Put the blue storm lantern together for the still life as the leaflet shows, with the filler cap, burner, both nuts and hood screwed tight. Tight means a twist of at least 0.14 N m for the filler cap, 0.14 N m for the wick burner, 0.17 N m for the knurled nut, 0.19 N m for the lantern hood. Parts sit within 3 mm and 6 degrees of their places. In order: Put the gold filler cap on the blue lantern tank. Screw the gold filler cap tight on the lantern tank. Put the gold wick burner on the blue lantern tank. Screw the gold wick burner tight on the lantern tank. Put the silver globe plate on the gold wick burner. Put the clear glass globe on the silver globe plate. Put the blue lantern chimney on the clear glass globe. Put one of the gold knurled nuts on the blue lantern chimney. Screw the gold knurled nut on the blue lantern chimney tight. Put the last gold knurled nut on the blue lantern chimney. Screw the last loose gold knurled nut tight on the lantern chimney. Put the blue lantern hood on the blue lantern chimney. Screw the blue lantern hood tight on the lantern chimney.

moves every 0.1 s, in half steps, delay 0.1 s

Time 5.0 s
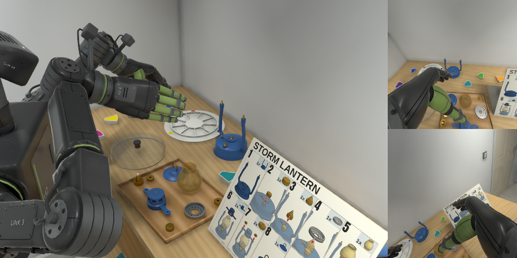C531 R473599455529560575594498465096t515488623i521606624m504606625r487607622l472604602e454600360 L467631510539586468441496419096t515512623i521394624m504394625r487393622l472396602e419614575

L507538438518532509500e526462472
L507552438520532510500e536470470
L509566439518530509500e550490465
L512580439518530509500e562508459
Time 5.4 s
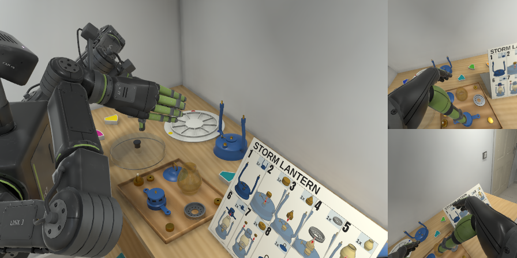C531 R473599455529560575594498465096t515488623i521606624m504606625r487607622l472604602e454599360 L469641498526593473426501433096t515512623i521394624m504394625r487393622l472396602e424608570

L513586437517528511500e570518455
L511588436517528511500e572522449
L509588439517528508500e567526445
L507582445515526507500e557528448
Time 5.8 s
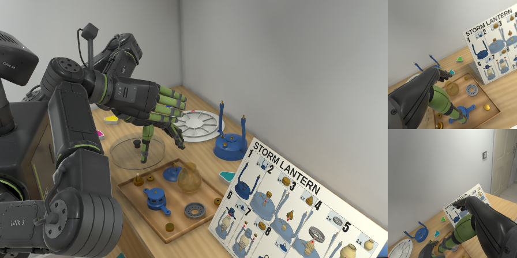C531 R473599455529560575594498465096t515488623i521606624m504606625r487607622l472604602e454599360 L471661485514597481413503451096t515512623i521394624m504394625r487393622l472396602e439611559

L504574452515524507500e549528449
L505566454512522507500e542528452
L508560456512520507500
L509550462511518506500
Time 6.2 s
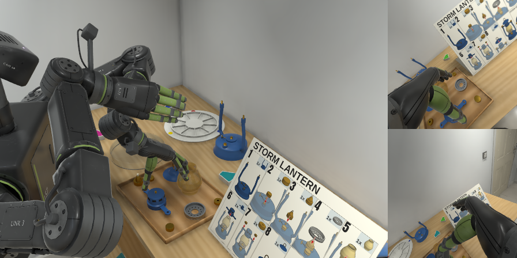C531 R473599455529560575594498465096t515488623i521606624m504606625r487607622l472604602e454599360 L473677475506599491405502468096t515512623i521394624m504394625r487393622l472396602e450617548

L506544466509516504500
L503538472508514503500
L501532478506512502500
L499526482506510502500
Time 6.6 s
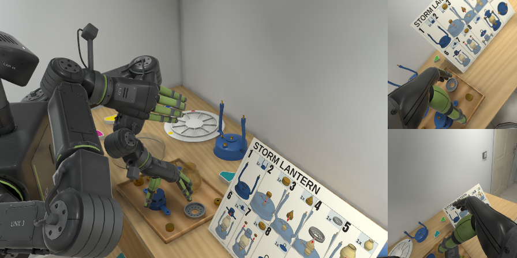C531 R473599455529560575594498465096t515488623i521606624m504606625r487607622l472604602e454599360 L474687468501600497402501479096t515512623i521394624m504394625r487393622l472396602e456622539

L499520484503508502500
L497510490502504501500
hold
hold
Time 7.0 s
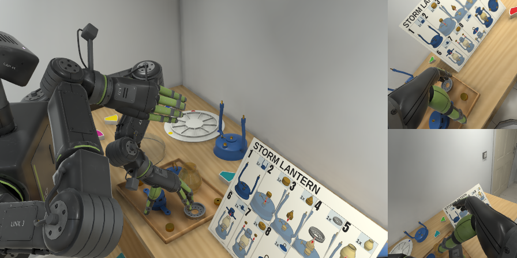C531 R473599455529560575594498465096t515488623i521606624m504606625r487607622l472604602e454599360 L474691465500600500401500484096t515512623i521394624m504394625r487393622l472396602e458624535

hold
hold
hold
L499496502
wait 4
Li501500500r500508501l500501501
Li502500500m501500500r500538496l502520507
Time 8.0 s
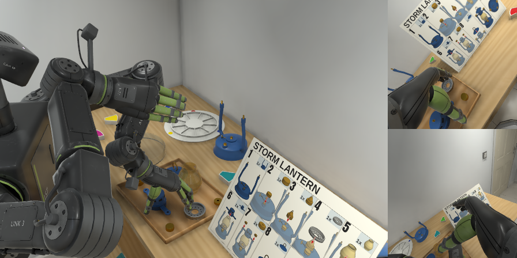C531 R473599455529560575594498465096t515488623i521606624m504606625r487607622l472604602e454600360 L474690466500600500401500484096t515512623i521394624m504394625r487393622l472396602e458624535

Li502500500m502500500r502563471l505552498
Lr502553450l507562471
Lr502525452l505540452
Lr501504474l502513464
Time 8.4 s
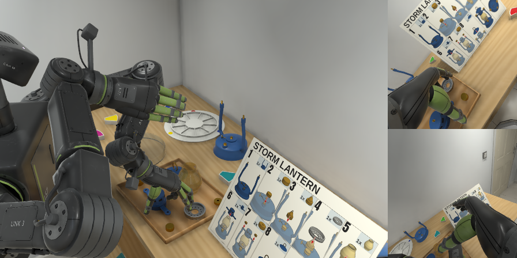C531 R473599455529560575594498465096t515488623i521606624m504606625r487607622l472604602e454600360 L474690466500600500401500484096t515512623i523394624m506394625r489456593l477449599e458624535

Ll500500483
Lr500500498
L497510500500502500500t500489501i500515501m500512500r500500498l500499497
L497530500500506500500t500488501e502512501
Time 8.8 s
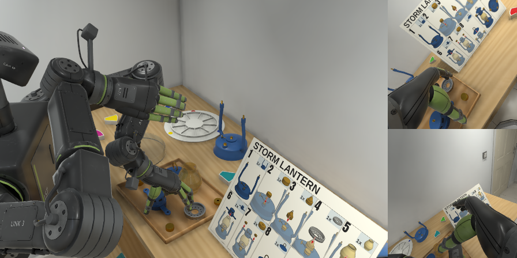C531 R473599455529560575594498465096t515488623i521606624m504606625r487607622l472604602e454600360 L474690466500600500401500484096t515512623i523394624m506394625r490460567l478462561e458624535

L497544500500508500500t500486501i501512500m500512500e503520500
L497544500500508500500t500488500i501511500m500512500
L497540500500506500500t500488500i500512500m500512500l501500500
L499538502t500488500i500512500m500512500
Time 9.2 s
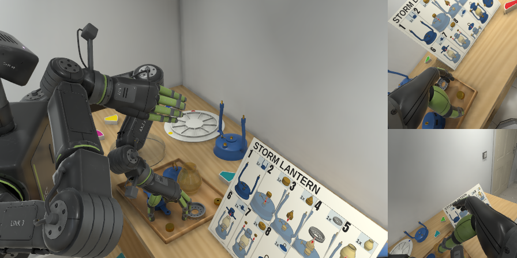C531 R473599455529560575594498465096t515488623i521606624m504606625r487607622l472604602e454599360 L474699465500600500401500489071t515496625i524412625m506409625r490460566l478461560e459628535

L499532502t500489500i500512500m500512500
L497526500t500490500i500505500m500512500
L496524502t501490500i500505500m500505500
Lt502500500i500502500
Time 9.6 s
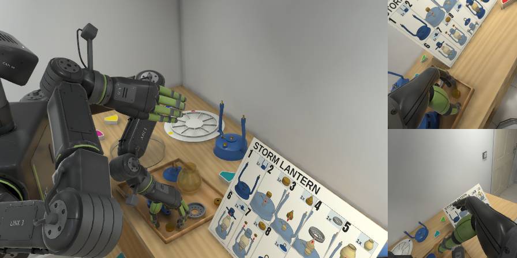C531 R473599455529560575594498465096t515488623i521606624m504606625r487607622l472604602e454599360 L474704465500600500400500490045t514486624i524427626m506425625r490460566l479461560e459633535

L501524506501500498500t502492499i499506499m500503499r500500499l500500499
L501522506t503481497i499510498m500510497r500500497l500500497
Lt504469493i498514496m500514495
Lt504467493i499512497m500512496r500500497l501500497
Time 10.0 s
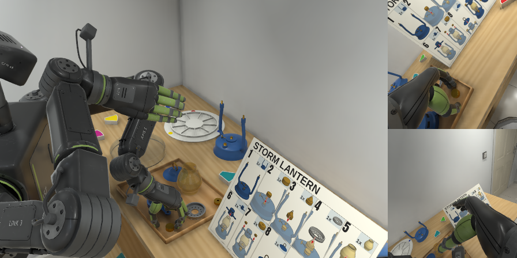C531 R473599455529560575594498465096t515488623i521606624m504606625r487607622l472604602e454599360 L473705465498600499400498491038t513485623i523433625m506431624r490460565l479461559e459633536

Li499506498r500500497l501499498
L500518503502500497500t499513504i502484504m501489504r500500502l500500502
L495524504502500497500i502479506m501484506r500500502l500500502
L495528504t498524507i503476506m501482506e504512485
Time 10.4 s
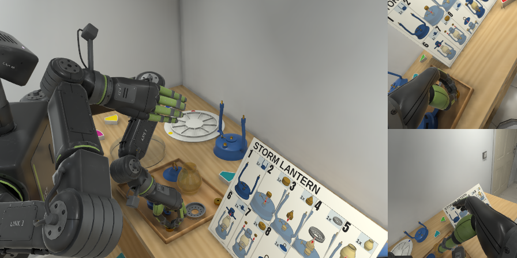C531 R473599454529560575594498465096t515488623i521606624m504606625r487607622l472604602e454599360 L474706465500600499400500491000t516457618i522446620m506442620r490460562l479460556e459634536

L494528505504500501500t498527507i502487503m500490503r500500502l500500502e504510488
Lt499530507i500501500m499500500
Lt498534507m500503499
Lt498537506i499505499m500503499
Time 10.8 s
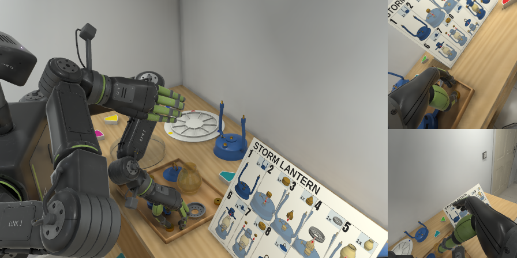C531 R473599454529560575594498465096t515488623i521606624m504606625r487607622l472604602e454600360 L475706465503600500400503491020t516460619i524425626m506426626r490460565l478461559e459633535

L489530504t498516507i500507500m500506500
Lt499511505m500505500
L488532503502500504500t499510505i500505500m500505500
L492530504t499511505i500507500m500506500
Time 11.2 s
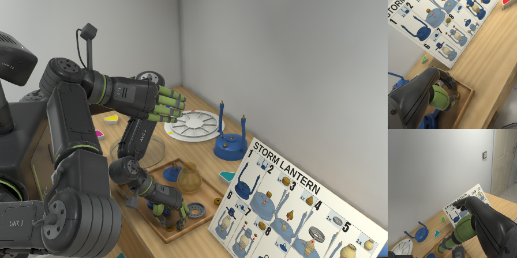C531 R473599455529560575594498465096t515488623i521606624m504606625r487607622l472604602e454600360 L475706465503600500400503491012t516459619i524433626m506432626r490460566l478461560e459633535

Li500506500
Lt499512506i500506500m500505500
Lt499511506i500507500m500501500
Li500506499
